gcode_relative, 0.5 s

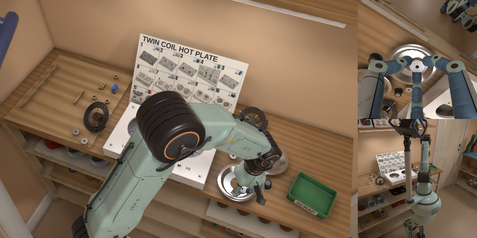R 312 -303 86, 0 1 -100, -2 100 1, 21, tips 0 -19 146, 16 9 145, -16 8 146. Base. Camera -177 -218 1030, 57 17 -80, 35 -94 5

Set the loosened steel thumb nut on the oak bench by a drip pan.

G91 G1 X-1.8 Y-75.6 Z-53.8 A0.2 B-0.1 C-21.4 S6.8
